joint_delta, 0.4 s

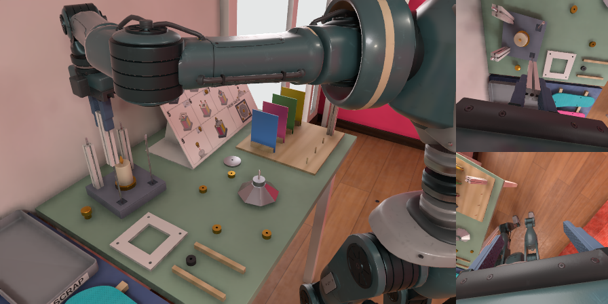R joints 93 52 -62 119 -73 115 -109, 357 -215 383, 0 0 -100, 0 -100 0, 110. L joints 76 109 -79 87 -86 88 -69, 239 659 248, 0 0 -100, -73 -68 0, 20. Torso joints 453. Base. Camera -458 493 614, 82 -12 -55, -15 -99 0

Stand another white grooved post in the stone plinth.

L495500486501502483500490 B500500500
